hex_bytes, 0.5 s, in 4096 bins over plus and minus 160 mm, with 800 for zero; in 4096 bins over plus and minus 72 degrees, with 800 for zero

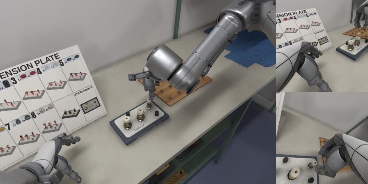R 26 485 520, 0 100 0, -13 0 99, 35, tips 14 25 134, 26 76 135, 7 77 135, -11 43 71. L -206 523 276, 38 89 26, 31 15 -94, 104, tips 9 10 133, 25 -112 135, 6 -113 135, -11 -113 131. Base. Camera 601, -3 68 73, 100 4 0

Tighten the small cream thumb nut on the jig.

6699296F08007FE6874A67DA7298018008E48018018DD801800800800800800800800800800000800800800800800800800800800800800800800800800
